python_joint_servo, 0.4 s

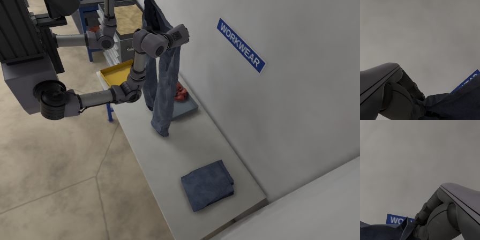R joints 72 -3 102 17 -94 27, 647 -164 1786, 56 52 -64, 79 -12 60, 0, tips 11 39 123, 20 48 125, 5 50 127, -11 47 122, -28 48 109. L joints 79 -8 97 7 -96 -2, 648 163 1812, 66 -18 -73, -70 20 -68, 0, tips 11 -41 123, 21 -49 125, 5 -51 127, -11 -47 122, -28 -48 109. Torso joints 793. Base. Camera 106 -925 2415, 39 43 -81, 86 -48 16
right.servo_j([1.261, -0.053, 1.782, 0.299, -1.632, 0.465])
right.gripper.move(0.000)
right.move_thumb(0.011, 0.039, 0.123)
right.move_index(0.020, 0.048, 0.125)
right.move_middle(0.005, 0.050, 0.127)
right.move_ring(-0.011, 0.047, 0.122)
right.move_little(-0.028, 0.048, 0.109)
left.servo_j([1.380, -0.145, 1.685, 0.124, -1.673, -0.039])
left.gripper.move(0.000)
left.move_thumb(0.011, -0.041, 0.123)
left.move_index(0.021, -0.049, 0.125)
left.move_middle(0.005, -0.051, 0.127)
left.move_ring(-0.011, -0.047, 0.122)
left.move_little(-0.028, -0.048, 0.109)
torso.move(0.793)
base.move(0.000, 0.000, 0.000)

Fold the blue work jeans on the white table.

right.servo_j([1.362, -0.048, 1.702, 0.305, -1.629, 0.463])
right.move_thumb(0.020, 0.073, 0.105)
right.move_index(0.019, 0.028, 0.115)
right.move_middle(0.005, 0.036, 0.119)
right.move_little(-0.029, 0.048, 0.109)
left.servo_j([1.482, -0.133, 1.596, 0.131, -1.645, -0.020])
left.move_thumb(0.020, -0.075, 0.105)
left.move_index(0.019, -0.028, 0.114)
left.move_middle(0.005, -0.039, 0.120)
left.move_ring(-0.011, -0.048, 0.122)
left.move_little(-0.029, -0.049, 0.110)
